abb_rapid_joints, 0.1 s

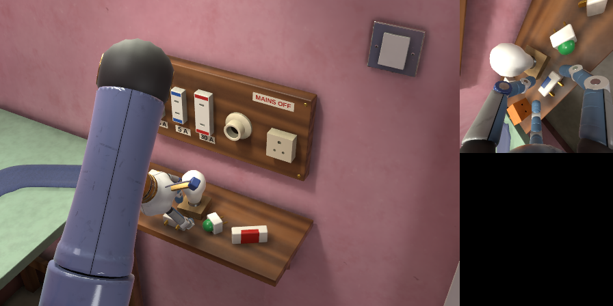R joints -6 40 25 122 -120 37 -42, 558 166 857, 64 -4 -76, -76 5 -65, 58, tips 0 -10 146, 44 25 147, -44 25 147. Torso joints 530. Camera -210 -335 1672, 72 35 -60, 43 -90 0
MoveAbsJ [-6.0,39.8,25.2,122.3,-119.7,36.5,-42.1], vmax, fine, tool0;
g_MoveTo 57.6;
Set_thumb [0.0,-9.9,146.4];
Set_index [43.6,24.9,146.7];
Set_middle [-43.6,25.0,146.7];
Set_torso [529.9];

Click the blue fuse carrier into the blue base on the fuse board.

MoveAbsJ [-5.9,42.6,24.9,121.2,-122.6,37.5,-40.3], vmax, fine, tool0;
g_MoveTo 57.9;
Set_thumb [0.0,-9.7,146.3];
Set_index [43.7,24.8,147.0];
Set_middle [-43.7,24.9,147.0];
